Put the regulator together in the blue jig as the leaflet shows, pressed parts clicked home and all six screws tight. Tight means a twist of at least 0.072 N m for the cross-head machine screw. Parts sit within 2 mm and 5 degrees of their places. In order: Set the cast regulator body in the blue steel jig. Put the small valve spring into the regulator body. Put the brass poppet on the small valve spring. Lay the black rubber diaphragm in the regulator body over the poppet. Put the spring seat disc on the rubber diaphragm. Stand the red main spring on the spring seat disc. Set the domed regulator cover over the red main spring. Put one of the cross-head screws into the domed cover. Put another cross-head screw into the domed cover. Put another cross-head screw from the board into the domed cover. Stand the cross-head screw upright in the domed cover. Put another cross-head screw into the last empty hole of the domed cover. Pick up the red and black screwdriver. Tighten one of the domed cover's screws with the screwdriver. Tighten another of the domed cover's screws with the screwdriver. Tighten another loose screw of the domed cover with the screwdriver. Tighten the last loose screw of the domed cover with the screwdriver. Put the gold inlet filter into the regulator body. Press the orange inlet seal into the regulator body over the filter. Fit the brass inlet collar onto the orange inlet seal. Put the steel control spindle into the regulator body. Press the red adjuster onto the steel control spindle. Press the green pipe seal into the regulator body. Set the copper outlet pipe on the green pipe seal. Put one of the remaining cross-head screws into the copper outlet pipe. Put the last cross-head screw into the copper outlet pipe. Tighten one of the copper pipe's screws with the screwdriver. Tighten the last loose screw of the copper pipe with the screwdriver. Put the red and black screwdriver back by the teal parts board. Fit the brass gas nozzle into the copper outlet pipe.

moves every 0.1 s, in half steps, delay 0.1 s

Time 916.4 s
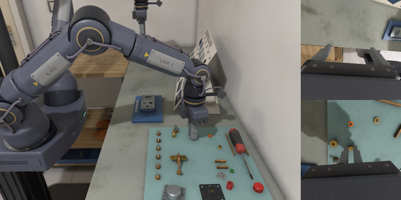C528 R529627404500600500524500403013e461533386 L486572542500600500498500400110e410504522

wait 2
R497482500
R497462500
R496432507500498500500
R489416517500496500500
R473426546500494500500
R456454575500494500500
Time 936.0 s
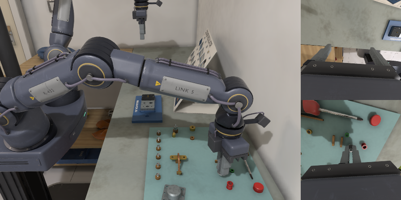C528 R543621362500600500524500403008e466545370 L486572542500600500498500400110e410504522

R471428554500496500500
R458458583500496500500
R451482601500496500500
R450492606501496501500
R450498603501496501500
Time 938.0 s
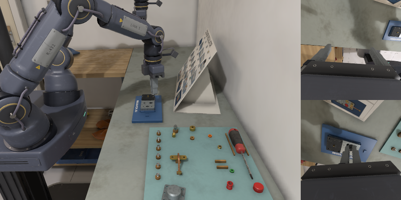C528 R497611461500600500536500407008e445518411 L486572542500600500498500400110e410504522

R467532563
R483534534
R494522508
R496508501
hold
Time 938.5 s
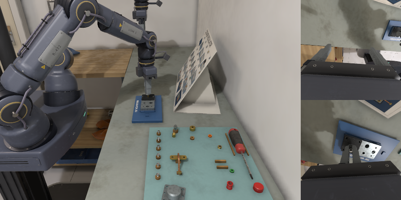C528 R491618473500600500536500407008e445523421 L486572542500600500498500400110e410504522

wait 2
R500500497
R500504497
R500508497
R497510497
R497510497
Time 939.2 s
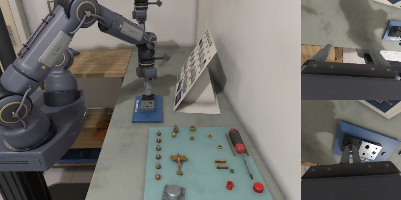C528 R491620473500600500536500407008e446523421 L486572542500600500498500400110e410504522

R497510497
R499508499
R499510499
R499508499
R499504499
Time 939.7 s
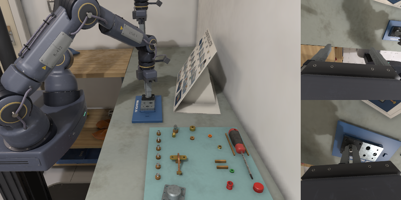C528 R491622473500600500536500407008e446524421 L486572542500600500498500400110e410504522

hold
hold
R499500499500500500514
R499500499500500500508
hold
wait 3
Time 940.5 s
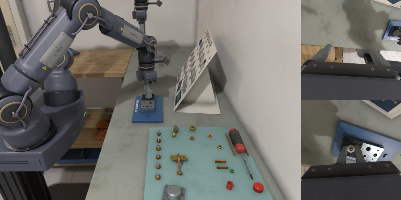C528 R491623473500600500536500407022e446524422 L486572542500600500498500400110e410504522

hold
hold
R499478499
R501458493500500500512
R512446469500502497500
R525450437500504497500
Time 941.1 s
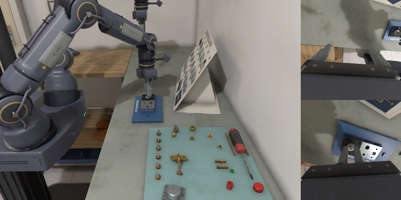C528 R491619473500600500536500407016e446523421 L486572542500600500498500400110e410504522

R537466410501506499500
R545484394501508499500
R549496387500508497500
R548500389500506497500
R548498389500506497500
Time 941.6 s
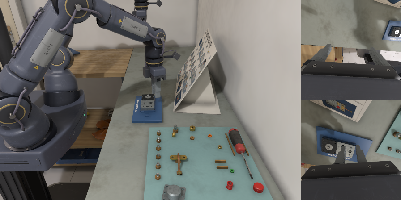C528 R501612451502600501531500405028e445517406 L486572542500600500498500400110e410504522

R548498391500506497500
R549498387500508497500
R548498389501508496500
R546498390501506496500
R546498390500506497500
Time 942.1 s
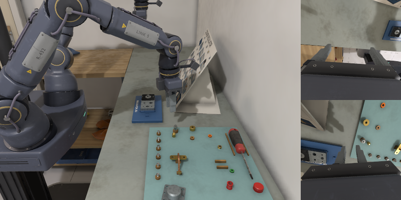C528 R515612420505600501525500403028e448518389 L486572542500600500498500400110e410504522

R548500391500506497500
R549500387500508497500
R548500389500506497500
R549498387500506497500
R548498391500506497500
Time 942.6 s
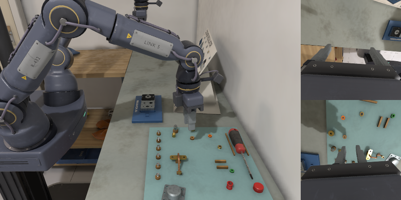C528 R528612392507600502520500402028e453523378 L486572542500600500498500400110e410504522

R548498389500508497500
R548500389500506497500
R549502390500506497500
R546512396500506497500
R543524401499508496500
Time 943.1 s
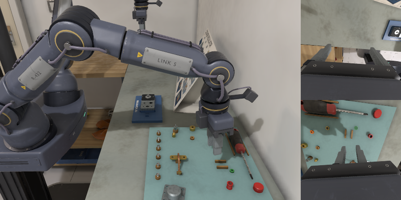C528 R540612364509600502514500401028e460536368 L486572542500600500498500400110e410504522

R529536430
R514538463500502497500
R501524490
hold
hold
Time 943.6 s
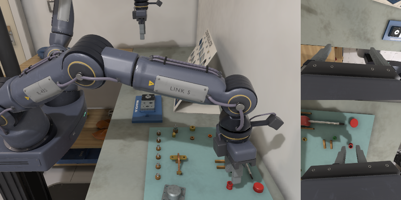C528 R546620352510599502511500401028e464545364 L486572542500600500498500400110e410504522

hold
hold
hold
R499516501
R499532501
R497540500
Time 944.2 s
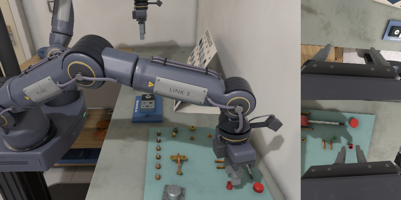C528 R546622352511599501511500401028e464545364 L486572542500600500498500400110e410504522

R499532499500500500491
R497520500
R497508500
R497500500
hold
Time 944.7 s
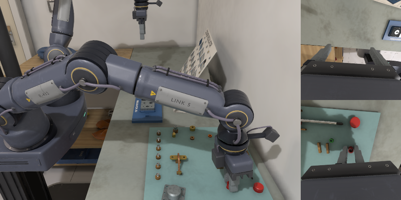C528 R546628352510599501511500401019e465548364 L486572542500600500498500400110e410504522

hold
R497498500500500500489
hold
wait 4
R500482500
R499460501
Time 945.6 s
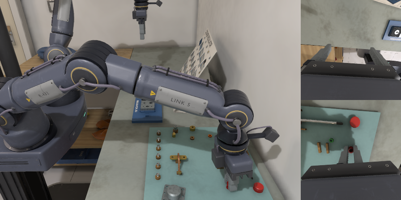C528 R546628352510599501511500401014e465548364 L486572542500600500498500400110e410504522

R493430510
R486414523500498500500
R474428554500496500500
R461458583500496500500
R453482603500496500500
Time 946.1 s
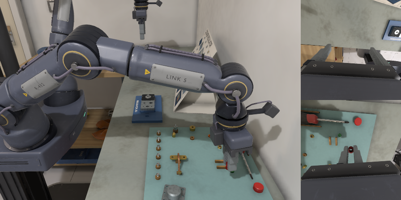C528 R544613357510599501513500401014e461538366 L486572542500600500498500400110e410504522

R450492606
R450498606501496501500
R451498604
R451498601
R451498601500498500500
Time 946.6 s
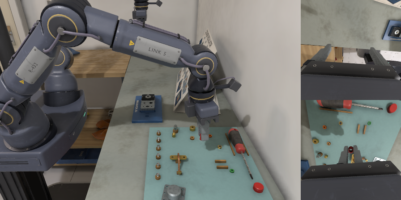C528 R530610386510599502516500401014e451522378 L486572542500600500498500400110e410504522

R451498604500496500500
R451498601500496500500
R451498601
R451498601501498501500
R451500604501496501500
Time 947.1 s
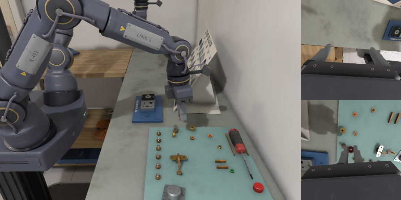C528 R518610413510599501518500402014e446516389 L486572542500600500498500400110e410504522

R451500604
R451498604500496500500
R451498601
R451498601501496499500
R451500601
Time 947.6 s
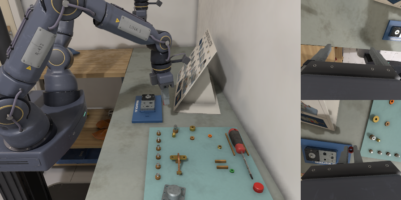C528 R506610440510599502521500402014e443514402 L486572542500600500498500400110e410504522

R450500603
R450502603501498501500
R454508599501496501500
R457520590500496500500
R470528563
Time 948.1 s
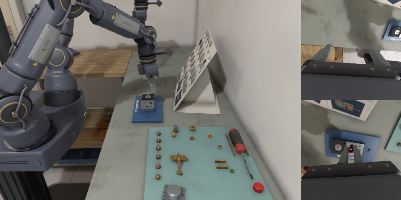C528 R494612466510600502523500403014e440517417 L486572542500600500498500400110e410504522

R483530534
R493520510
hold
hold
R499498499
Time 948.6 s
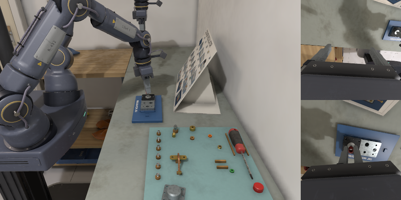C528 R491617473510599502524500403014e440519421 L486572542500600500498500400110e410504522

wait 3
R500500497
R500504497
R500508497
R499510496
R497510497
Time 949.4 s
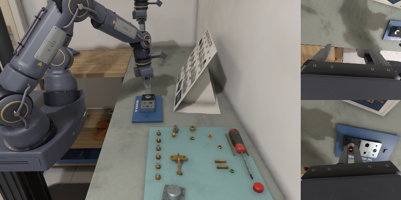C528 R492618473510599502524500403014e441519421 L486572542500600500498500400110e410504522

R499508499
R499508499
R499508499
hold
hold
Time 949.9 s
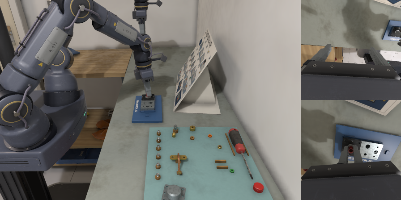C528 R492621473510599502524500403014e442520422 L486572542500600500498500400110e410504522

hold
R497500497500500500515
R499500499500500500509
hold
R499498499
hold
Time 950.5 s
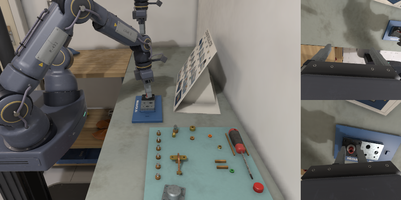C528 R492621473510599502524500403026e442520422 L486572542500600500498500400110e410504522

hold
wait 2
R497480497
R499462493500500500527
R502452467500502500500
R506458435500504503500
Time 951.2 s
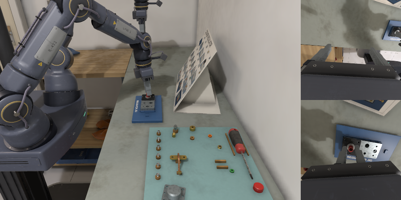C528 R492618473510599502524500403023e441519421 L486572542500600500498500400110e410504522

R512472404500506503500
R514488391500508503500
R514496386500508503500
R514498386500506503500
R515500381499506501500
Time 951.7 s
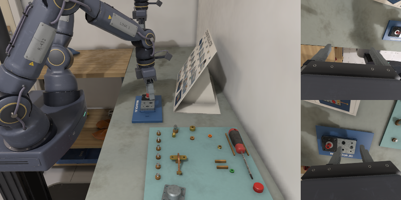C528 R495612450508600502519501402050e439512406 L486572542500600500498500400110e410504522

R514500386499506501500
R512498387499508504500
R512498384499508504500
R514498386500506503500
R515500384499506501500
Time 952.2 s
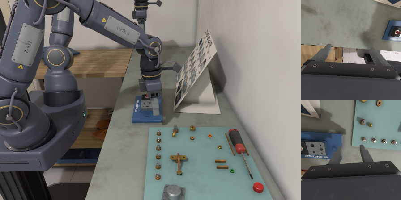C528 R499612418505600501512500401050e437509387 L486572542500600500498500400110e410504522

R514500383499506501500
R512500384500506503500
R514498388500506503500
R515498387500508503500
R514498386499508501500
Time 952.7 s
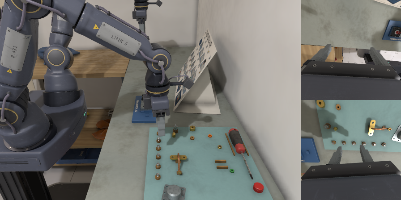C528 R503612389503600501507501400050e437510374 L486572542500600500498500400110e410504522

R514500386499506501500
R512500387500506503500
R514502388500506503500
R512510390500506503500
R514520397499506501500
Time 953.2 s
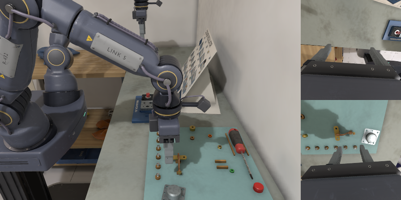C528 R507612360501600501501501400050e439515365 L486572542500600500498500400110e410504522

R509528427
R505530462
R499520487
hold
R497498500500502500500
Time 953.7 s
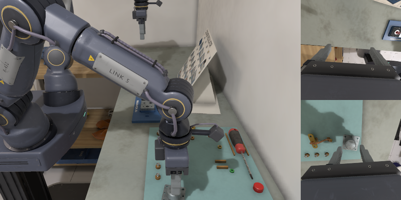C528 R509619347500600500499500400050e443519361 L486572542500600500498500400110e410504522

hold
hold
hold
R499518501
R499536501
R499546501
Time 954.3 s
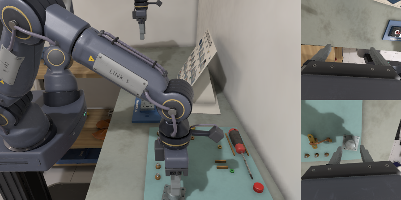C528 R508621347500600500498500400050e444521361 L486572542500600500498500400110e410504522

R497538500500500500489
R497524500
R497512500
hold
hold
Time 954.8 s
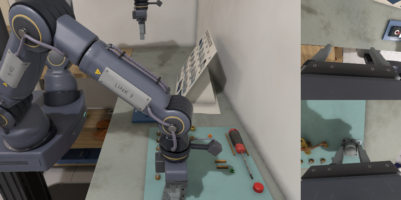C528 R509628347500600500498500400039e446523360 L486572542500600500498500400110e410504522

R499498501499500499487
hold
hold
R499498499
hold
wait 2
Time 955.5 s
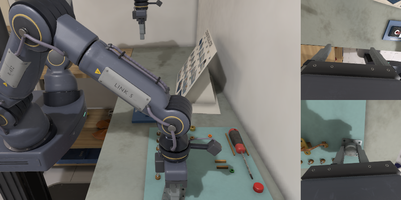C528 R509628347500600500498500400034e446523360 L486572542500600500498500400110e410504522

R497478500
R499456501500498500500
R497426511500496500500
R493412530
R488428565500494500500
R485460596501494501500
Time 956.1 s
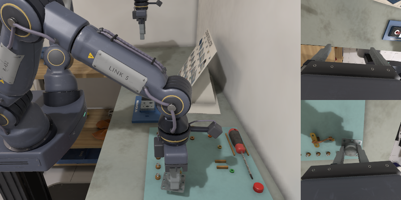C528 R508613351501600500500500400034e439515364 L486572542500600500498500400110e410504522

R482484616501494501500
R482494619500494500500
R481498620500494500500
R482500619500494500500
R481500617500494500500
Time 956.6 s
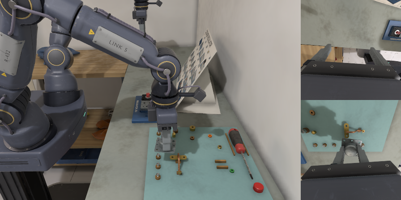C528 R504610377500600500505500400034e437511371 L486572542500600500498500400110e410504522

R482500616
R481498620501496501500
R482498616501494501500
R481498617501494499500
R482498613501494499500
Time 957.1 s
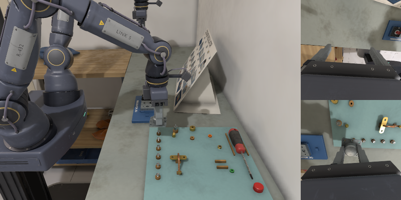C528 R500610410500600500510500401034e438510386 L486572542500600500498500400110e410504522

R481498614
R482498616500494500500
R482498616500494500500
R481498617501494499500
R482498613501496499500
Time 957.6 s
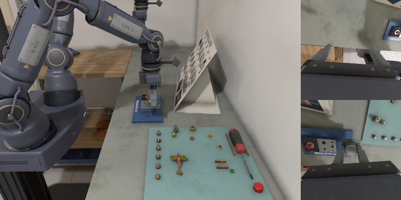C528 R495610440500600499515499401034e441513402 L486572542500600500498500400110e410504522

R481500617501494499500
R482506613500494500500
R482514607500494500500
R487524575
R491528542
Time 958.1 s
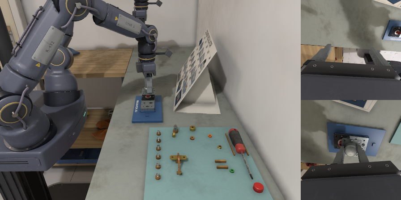C528 R491612469500600499520499402034e443520419 L486572542500600500498500400110e410504522

R496520516
hold
hold
hold
hold
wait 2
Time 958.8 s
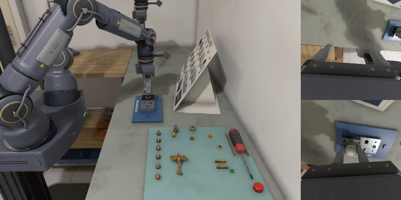C528 R491616473500600500520499402034e443521421 L486572542500600500498500400110e410504522

hold
R499500496
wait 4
R499500499
R499504499501500501500
R499508499
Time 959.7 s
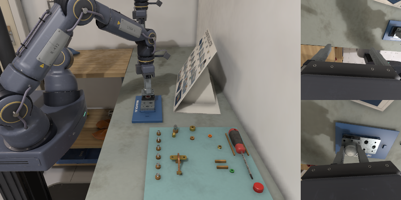C528 R491616473500600500520499402034e444521421 L486572542500600500498500400110e410504522

R499510499
R499510499
R500508497
R500508497
R499508499
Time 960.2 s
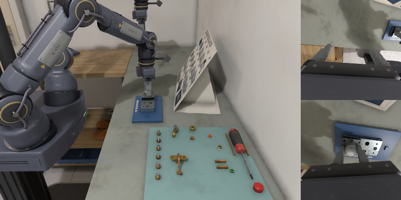C528 R491619473500600500520500402034e445523421 L486572542500600500498500400110e410504522

R497508497
R497508497
R497510497
R499510499
hold
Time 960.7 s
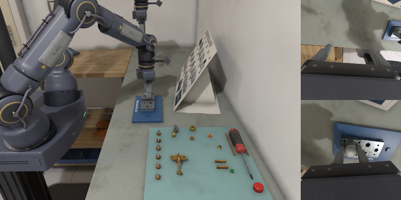C528 R491622473500600500520500402034e445524422 L486572542500600500498500400110e410504522

R499500499
hold
hold
R499500499500502500515
R499500499500502500509
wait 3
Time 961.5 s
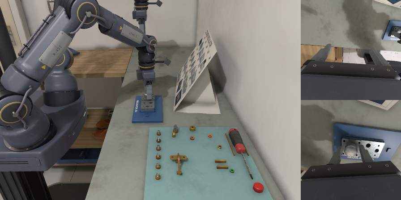C528 R491622473500600500519500402044e446524422 L486572542500600500498500400110e410504522

hold
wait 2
R497482497
R497464494
R502450479501498499500
R506450455500496497500
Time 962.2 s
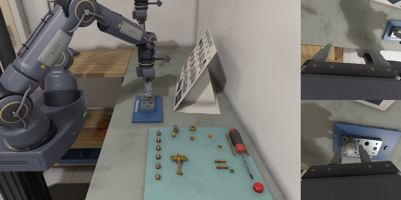C528 R491618472500600500519500402043e445522421 L486572542500600500498500400110e410504522

R512464424501492496500
R515484401503490494475
R518496393501490493500
R518498387500490494500
R518498387500490494500
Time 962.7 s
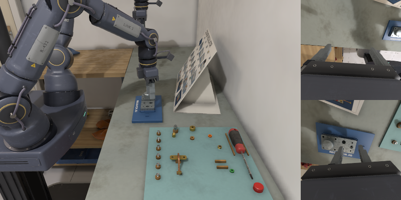C528 R495612451504600502526501404035e442514407 L486572542500600500498500400110e410504522

R518498387501492496500
R518500390501492496500
R518504393501492496500
R516514397500492494500
R512526407500492494500
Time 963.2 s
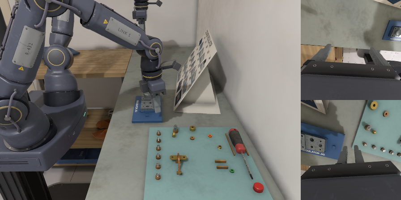C528 R500613423508600504534501406018e439510389 L486572542500600500498500400110e410504522

R508536436
R503536469
R500522492
hold
hold
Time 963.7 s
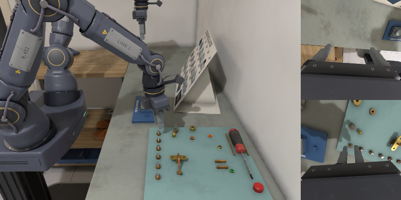C528 R502620411510599504537500407018e441512383 L486572542500600500498500400110e410504522

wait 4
R499500501
hold
hold
hold
R497512497
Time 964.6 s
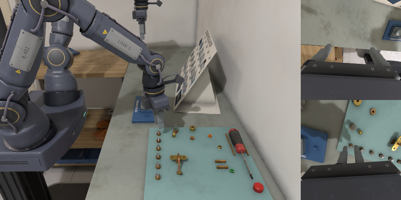C528 R502620412510599504536500407018e441512383 L486572542500600500498500400110e410504522

R496524499
R496530499
R499526499500500500493
R499516499
R499508499
